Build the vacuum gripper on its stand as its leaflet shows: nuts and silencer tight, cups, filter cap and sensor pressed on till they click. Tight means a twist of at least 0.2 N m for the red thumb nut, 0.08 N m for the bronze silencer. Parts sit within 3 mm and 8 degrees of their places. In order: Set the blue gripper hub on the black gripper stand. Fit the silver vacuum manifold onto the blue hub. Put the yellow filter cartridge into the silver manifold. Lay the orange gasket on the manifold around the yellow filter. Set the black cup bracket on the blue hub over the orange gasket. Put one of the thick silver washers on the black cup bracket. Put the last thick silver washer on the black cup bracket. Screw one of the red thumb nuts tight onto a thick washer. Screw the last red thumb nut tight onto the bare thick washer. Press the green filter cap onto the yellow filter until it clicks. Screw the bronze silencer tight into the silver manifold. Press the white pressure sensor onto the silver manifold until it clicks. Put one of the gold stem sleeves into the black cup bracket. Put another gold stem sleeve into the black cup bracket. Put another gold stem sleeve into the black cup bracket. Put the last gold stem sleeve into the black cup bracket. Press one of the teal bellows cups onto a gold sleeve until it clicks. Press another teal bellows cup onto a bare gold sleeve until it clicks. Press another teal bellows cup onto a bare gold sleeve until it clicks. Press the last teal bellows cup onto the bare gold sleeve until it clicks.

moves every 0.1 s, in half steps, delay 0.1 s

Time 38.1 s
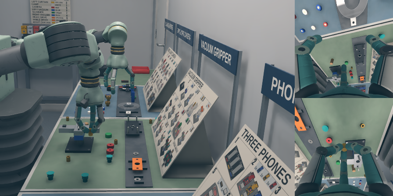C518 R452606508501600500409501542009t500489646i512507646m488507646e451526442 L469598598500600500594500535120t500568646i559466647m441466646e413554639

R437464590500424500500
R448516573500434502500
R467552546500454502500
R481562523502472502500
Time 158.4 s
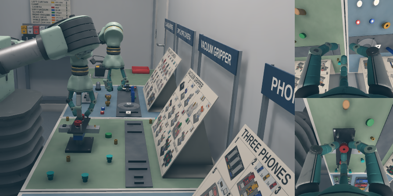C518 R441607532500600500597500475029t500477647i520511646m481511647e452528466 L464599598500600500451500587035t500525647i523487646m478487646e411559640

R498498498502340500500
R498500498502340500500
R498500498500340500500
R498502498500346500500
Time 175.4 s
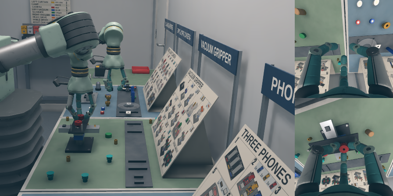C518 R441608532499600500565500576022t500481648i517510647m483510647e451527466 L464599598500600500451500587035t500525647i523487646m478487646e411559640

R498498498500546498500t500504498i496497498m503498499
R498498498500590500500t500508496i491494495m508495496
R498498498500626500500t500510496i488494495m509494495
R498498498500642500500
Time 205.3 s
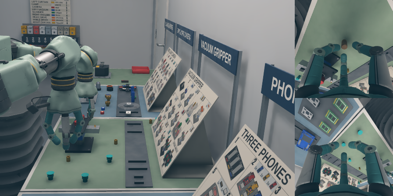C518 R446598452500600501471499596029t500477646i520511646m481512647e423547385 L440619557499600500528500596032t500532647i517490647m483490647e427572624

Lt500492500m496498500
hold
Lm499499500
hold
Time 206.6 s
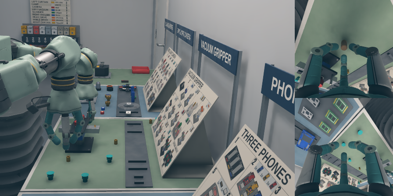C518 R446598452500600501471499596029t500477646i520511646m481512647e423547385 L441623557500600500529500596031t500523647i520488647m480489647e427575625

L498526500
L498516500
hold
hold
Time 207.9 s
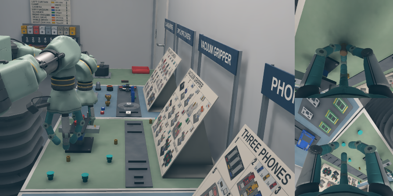C518 R446598452500600501471499596029t500477646i520511646m481512647e423547385 L441627557500600500529500596017t500516648i514492648m485491648e426578625

Lt500491495i489506493m511507493
Lt500488494i485508491m515509491
Li486508492m514508492
L498484502
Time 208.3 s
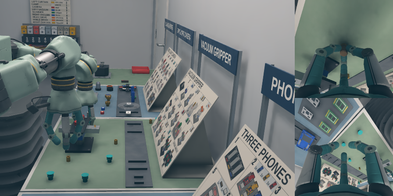C518 R446598452500600501471499596029t500477646i520511646m481512647e423547385 L441628557500600500529500596015t500515647i513492646m486492646e426578625

L498460502498498500500
L498424502498494500500
L498390500500488500500
L502366494500482500500
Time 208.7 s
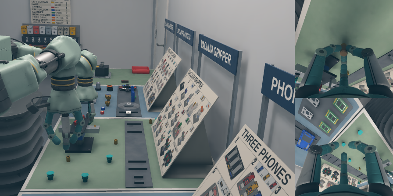C518 R446598452500600501471499596029t500477646i520511646m481512647e423547385 L441619557500600500526500597015t500515647i513492646m486492646e427573625

L507354482500474500500
L517368457500470500500
L531398422500466500500
L544436389500466500500
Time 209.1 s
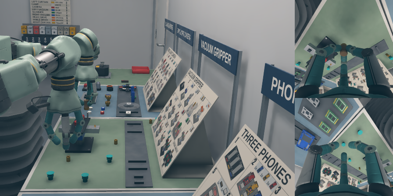C518 R445598452500600501471500596029t500477646i520511646m481512647e423547385 L443599552501600500512500599015t500515647i513492646m486492646e433560618

L554466369500466500500
L554496367500468500500
L551526377500470500500
L538548406500478500500e536544406
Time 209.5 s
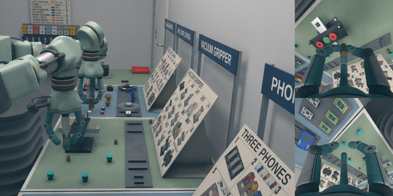C518 R446598452500600501471499596029t500477646i520511646m481512647e423547385 L452596532500600500494500600015t500515647i513492646m486492646e445558598

L523558443500484500500
L508550473
hold
hold
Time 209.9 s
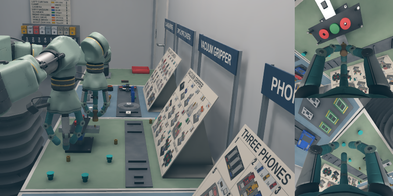C518 R446598452500600501471499596029t500477646i520511646m481512647e423547385 L455604524499600501487499599015t500515647i513492646m486492646e447565591

L498502502498500498500
hold
L498498502
hold
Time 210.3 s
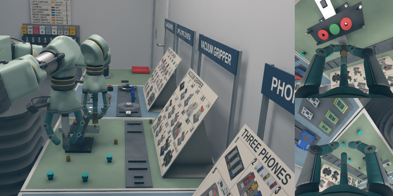C518 R446598452500600501471499596029t500477646i520511646m481512647e423547385 L455605524500600500487500599015t500515647i513492646m486492646e447565591

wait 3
L496500500
L496504500502500500500
L496508500
L496510502
L496512502
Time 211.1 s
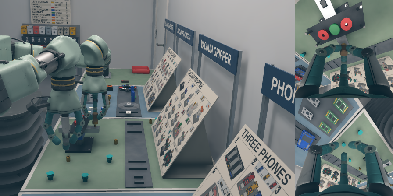C518 R446598452500600501471499596029t500477646i520511646m481512647e423547385 L455606524500600501487499599015t500515647i513492646m486492646e447566591

L496512502
L496512502
L498508502m514507492
hold
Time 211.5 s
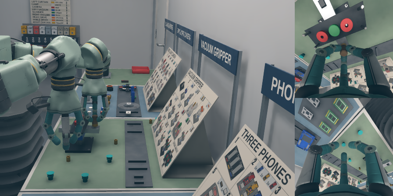C518 R446598452500600501471499596029t500477646i520511646m481512647e423547385 L455608524500600501487499599015t500515647i513492646m486492646e447567591

hold
L498502502500544500500
L496502502500588500500
L496502502500626500500i488508493m514506493
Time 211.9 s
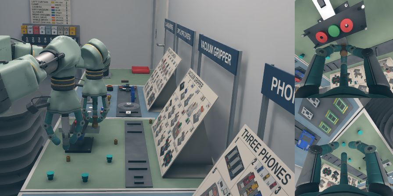C518 R446598452500600501471499596029t500477646i520511646m481512647e423547385 L455608524500600501503499600014t500514646i513492646m486492646e447566591

L496500502500642502500
L496502502500646502500
L496502502500648502500
L496500502500648502500
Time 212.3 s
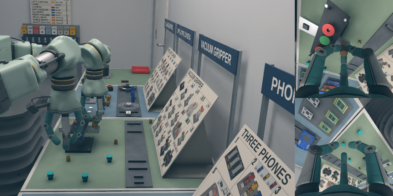C518 R446598452500600501471499596029t500477646i520511646m481512647e423547385 L455608524500600501563499577014t500515647i513492646m486492646e447559593

L496500502500648502500e498468502
L496500502500648502500
L496502502500648500500
L496502502500648500500
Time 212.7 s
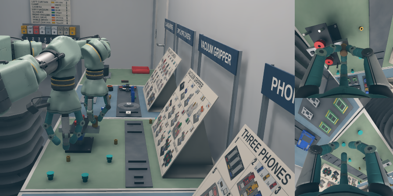C518 R446598452500600501471499596029t500477646i520511646m481512647e423547385 L455608524500600501599500510014t500515647i513493646m486492646e446553594

L496500502500648500500
L494500502502648502500
L496500502502648502500t500490495i488507494m513506494
L496500502502648502500
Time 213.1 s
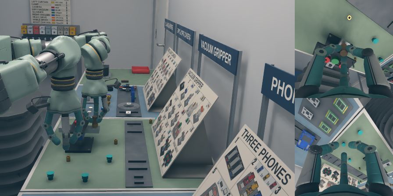C518 R446598452500600501471499596029t500477646i520511646m481512647e423547385 L455608524501600501578500437014t500515647i513493646m486492646e446547593

L496502502500648502500
L496502504500648502500
L496500504500648502500
L496500504500648502500
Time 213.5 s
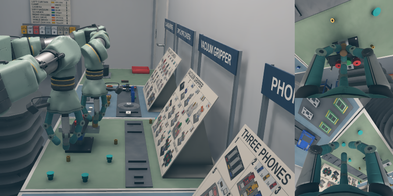C518 R446598452500600501471499596029t500477646i520511646m481512647e423547385 L455608524500600501510501401014t500514646i514492647m487492646e445542593

L496500502500648502500
L496500502500648502500
L496500502500646500500e498486494
L496500504500646500500
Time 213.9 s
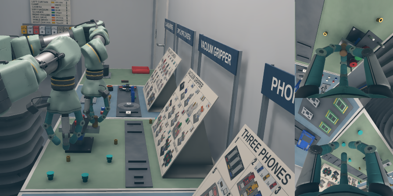C518 R446598452500600501471499596029t500477646i520511646m481512647e423547385 L455608524500600501429501429015t500514646i513492647m486492646e444537592

L496500504500646500500
L496500504500646502500
L498500502500648502500
L498500502500648502500
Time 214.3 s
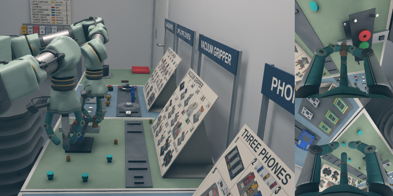C518 R446598452500600501471499596029t500477646i520511646m481512647e423547385 L455608524500600500401500490015t500514646i513492647m486492647e443534592

L498500502500640500500
L498500502500604500500
hold
hold
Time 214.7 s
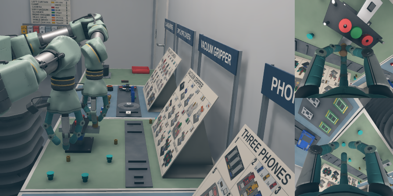C518 R446598452500600501471499596029t500477646i520511646m481512647e423547385 L455608524500600500417500556015t500514646i513492647m486492647e443532591

hold
hold
hold
Lt500495498i494504497m507503497
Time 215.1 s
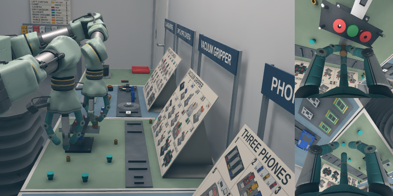C518 R446598452500600501471499596029t500477646i520511646m481512647e423547385 L455608524500600500421500561017t500516646i514491647m485491647e443532591

Lt500501500i499500500m501500500
Lt500502500i501499500m499499500
L496500502500492500500t500503500i502499500m498499500
L498500502500454500500t500503500i503499500m497498500
L498498500500410500500i502499500m498499500
L500496500500374498500
L500496500500356498500t500501500
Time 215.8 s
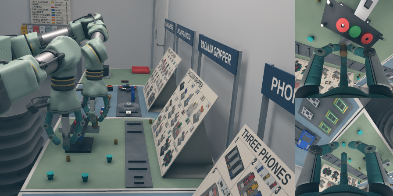C518 R446598452500600501471499596029t500477646i520511646m481512647e423547385 L455609524500600501408500538023t500519646i517490647m483490647e443533591

L498496502500350498500
L498498502498348500500t500501500
L498496502498348498500
L498498502500348498500
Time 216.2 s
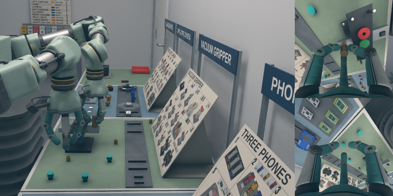C518 R446598452500600501471499596029t500477646i520511646m481512647e423547385 L455608524500600500408500461024t500520646i517490647m483490647e444536592

L498498502500348500500
L498498502500348500500e506532506
L498498502500348500500
L498498502500348498500
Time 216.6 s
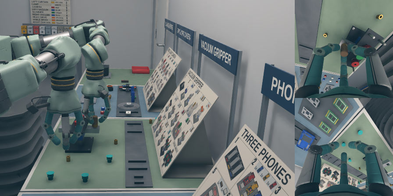C518 R446598452500600501471499596029t500477646i520511646m481512647e423547385 L455609524500600500465500406024t500520646i517490647m483490647e444540593

L496498502500348498500
L496498502500348498500
L496498502500348498500
L498498502500348500500e506542500
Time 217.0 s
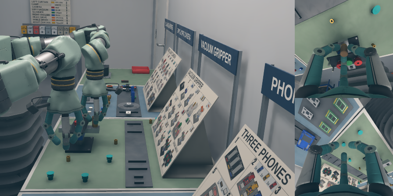C518 R446598452500600501471499596029t500477646i520511646m481512647e423547385 L455609524500600500553500415024t500520646i517490647m483490647e445545594

L498498500500348498500
L498498500500348500500
L498498500500348498500
L496498502500348500500
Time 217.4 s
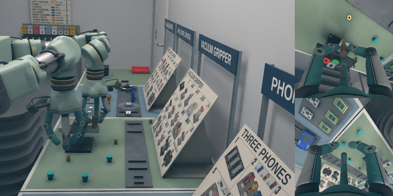C518 R446598452500600501471499596029t500477646i520511646m481512647e423547385 L455609524500600500595500470024t500520646i517490647m483490647e446551594

L496498502500348498500
L498498502500350500500
L498498502500350498500
Re502500500 L498498502500356500500e504548494
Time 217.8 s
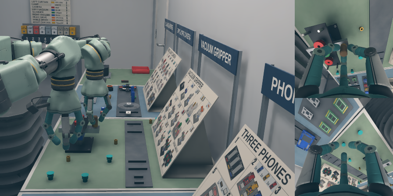C518 R446598452500600501471499596029t500477646i520511646m481512647e423547385 L455609524500600500582500557024t500520646i517490647m483490647e446557593

L498498502500392498500
hold
hold
hold
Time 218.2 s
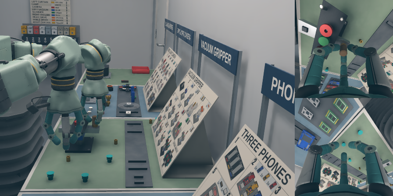C518 R446598452500600501471499596029t500477646i520511646m481512647e423547385 L455609524500600501548499588024t500520646i517490647m483490647e447562593

hold
hold
Lt500495500i495503500m505503500
hold
Lt500495500i495503499m505503499
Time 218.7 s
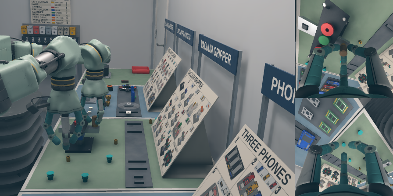C518 R446598452500600501471499596029t500477646i520511646m481512647e423547385 L455609524500600501547499588019t500517647i515491647m485491647e447562593

L498496500500508500500t500499500i498502499m502501499
L498498502500546500500t500496498i493504496m506504497
L498498502500590502500t500492496i488507494m511506494
L498498502500628500500t500490495i486509492m514507493
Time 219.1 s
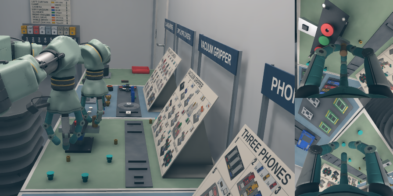C518 R446598452500600501471499596029t500477646i520511646m481512647e423547385 L455609524500600501556499583016t500516647i514491647m486492647e447560593

L498496502500644502500t500492496i488508493m511506494
L498496502500650500500t500492496i488509493m512506493
L498496502500652500500t500491496i487509493m513506493
L498496502500654500500
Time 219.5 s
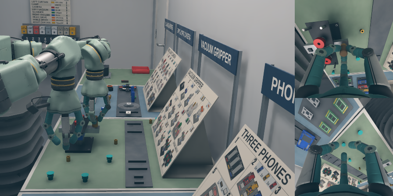C518 R446598452500600501471499596029t500477646i520511646m481512647e423547385 L455609524500600501598500522015t500515646i513491647m487493647e446553593

L498496502500654500500
L498496502500654502500e496468500
L498496502500654502500
L498496502500654502500
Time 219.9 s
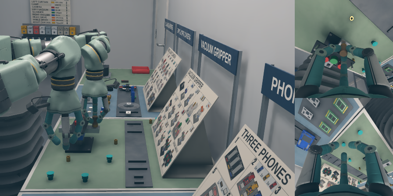C518 R446598452500600501471499596029t500477646i520511646m481512647e423547385 L455609524500600501576501435015t500515646i513491647m487493647e446547593

L498496502500654500500
L498496502498654500500
L498496502498654500500i488510492
L500496502500654502500
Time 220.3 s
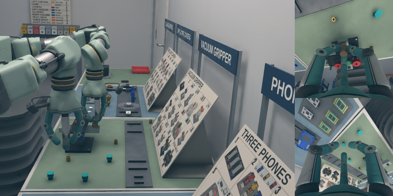C518 R446598452500600501471499596029t500477646i520511646m481512647e423547385 L455609524500600501515501401015t500515646i513491647m487493647e445542593

L500496502500654500500
L500496500500654500500
L498496500500654500500
L498496500500656500500i489510493m514504493
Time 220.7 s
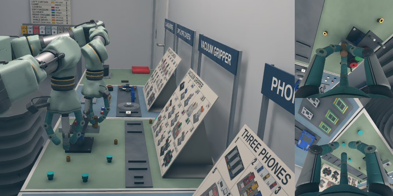C518 R446598452500600501471499596029t500477646i520511646m481512647e423547385 L455609524500600500437500422015t500515646i513492647m486493647e444537592

L498496502500656500500
L500496502500654500500
L500496502500654500500
L498496502500654500500
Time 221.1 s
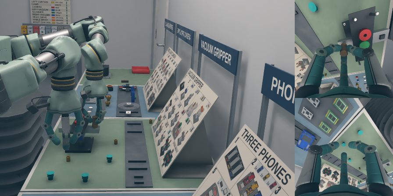C518 R446598452500600501471499596029t500477646i520511646m481512647e423547385 L455609524500600500400500493015t500515646i514492647m487493646e443533592

L498496502500646502500
L498496500500608500500
L498496502500564500500
hold
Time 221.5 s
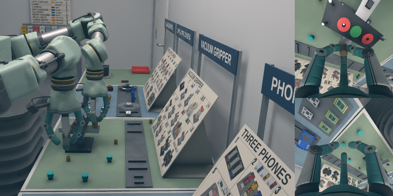C518 R446598452500600501471499596029t500477646i520511646m481512647e423547385 L455609524500600500423500563015t500515647i514493647m488493646e442531591

Lt500493496i491506495m508503496
hold
hold
Lt500496499i495503498m504502499
Lt500500501i499500500m501500500
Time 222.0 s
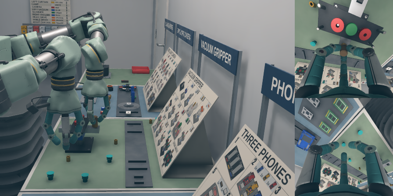C518 R446598452500600501471499596029t500477646i520511646m481512647e423547385 L455609524500600500425500566015t500516646i515492647m488492646e442531591

Lt500501500i501499500m499499500
L498496500500492500500t500502499i502499499m498499499
L496496500500452500500t500503499i503499499m497498499
L496496500500404500500e506520502
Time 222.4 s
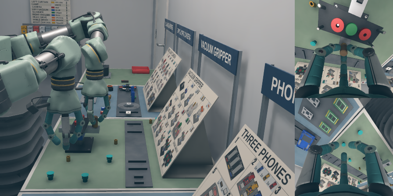C518 R446598452500600501471499596029t500477646i520511646m481512647e423547385 L455608524500600500422500562020t500519646i517491647m485491646e442531591

L496496502500364500500
L496498502500344500500i500499500
L496496502500338500500m499500500
L496498502500336500500
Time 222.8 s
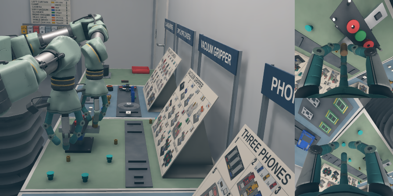C518 R446598452500600501471499596029t500477646i520511646m481512647e423547385 L455608524500600500400500503024t500520646i518490647m484490646e443534592

L496496502500336498500
L498498502500338498500
L496498502500338498500
L498498502500336498500
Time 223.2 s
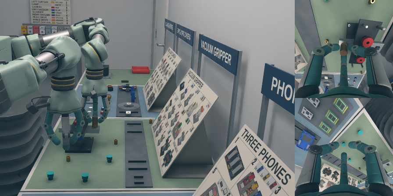C518 R446598452500600501471499596029t500477646i520511646m481512647e423547385 L455608524500600500442500419024t500520646i518490647m483490646e444538593

L498498502500336500500
L498498502500336500500e508540502
L498498502500336500500
L496498502500336498500
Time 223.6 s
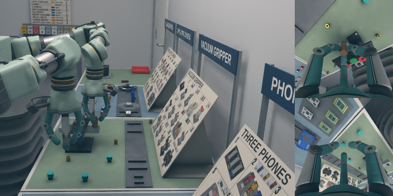C518 R446598452500600501471499596029t500477646i520511646m481512647e423547385 L455608524499600500526501403024t500520646i518490647m483490646e445543593

L498498502500336498500
L496498500500336498500
L498498500500336500500
L498498500500336500500
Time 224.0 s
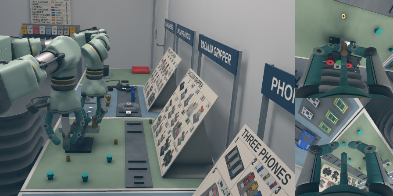C518 R446598452500600501471499596029t500477646i520511646m481512647e423547385 L455608524500600500586500448024t500520646i518490647m483490646e446549594

L498498500500338500500
L498498502500338498500
L496498502500338498500e504548498
L496498502500344500500
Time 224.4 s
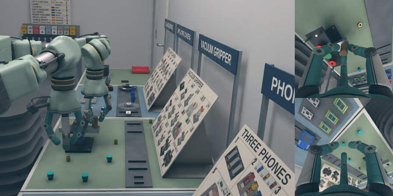C518 R446598452500600501471499596029t500477646i520511646m481512647e423547385 L455608524500600500595500532024t500520646i518490647m483490646e446555594

L496498502500384500500
hold
L498498502
L498498502500492500500
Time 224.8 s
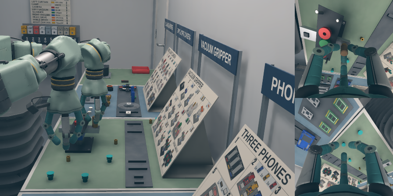C518 R446598452500600501471499596029t500477646i520511646m481512647e423547385 L455608524500600500560500580024t500520646i518490647m483490646e447559593

hold
hold
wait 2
Lt500497500i496502500m503502500
Lt500496500m504502500
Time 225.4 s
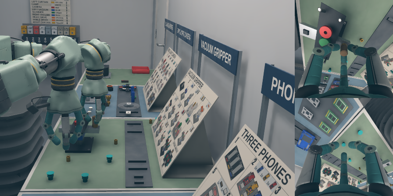C518 R446598452500600501471499596029t500477646i520511646m481512647e423547385 L455608524500600500558500581024t500520646i518490647m483490646e447559593

Li495503500
L498496500500508500500t500496500i495503500m499500500
L498496500500546500500t500501500i498501500m499500500
L498498500500588500500t500497498i495503497m505503497
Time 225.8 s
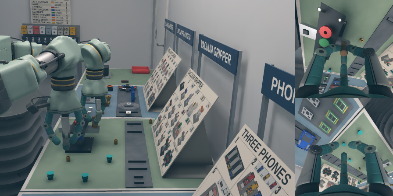C518 R446598452500600501471499596029t500477646i520511646m481512647e423547385 L455608524500600500560500580018t500517647i514492648m484491647e447559593

L498498502500624500500t500493497i491505495m510505496
L498498502500642500500t500495498i495504497m506503498
L498496502500648500500t500495498i495505496m506503498
L498498502500650500500t500494498i493506496m507504497
